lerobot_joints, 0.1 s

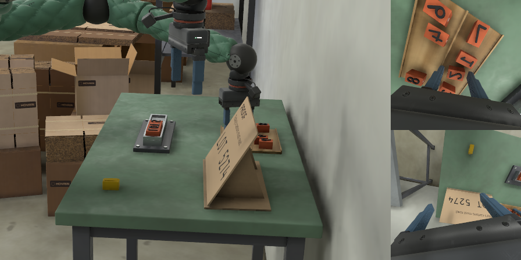R joints -18 124 28 117 -59 80 -142, 622 -401 279, 0 0 -100, 0 100 0, 110. L joints 101 12 -111 69 107 -76 133, 933 -55 32, 0 0 -100, -98 18 0, 55. Torso joints 614. Camera 98 -1664 625, 38 87 -32, 92 -39 4
{"right_j1.pos": -18.2, "right_j2.pos": 124.4, "right_j3.pos": 27.8, "right_j4.pos": 117.2, "right_j5.pos": -58.6, "right_j6.pos": 80.2, "right_j7.pos": -141.7, "right_grip.pos": 100, "left_j1.pos": 100.7, "left_j2.pos": 11.8, "left_j3.pos": -110.7, "left_j4.pos": 68.8, "left_j5.pos": 106.5, "left_j6.pos": -76.2, "left_j7.pos": 132.9, "left_grip.pos": 50, "t1.pos": 614.2}

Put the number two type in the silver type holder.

{"right_j1.pos": -18.2, "right_j2.pos": 124.4, "right_j3.pos": 27.8, "right_j4.pos": 117.2, "right_j5.pos": -58.6, "right_j6.pos": 80.2, "right_j7.pos": -141.7, "right_grip.pos": 100, "left_j1.pos": 100.7, "left_j2.pos": 11.7, "left_j3.pos": -110.7, "left_j4.pos": 68.7, "left_j5.pos": 106.5, "left_j6.pos": -76.3, "left_j7.pos": 132.9, "left_grip.pos": 23, "t1.pos": 614.2}
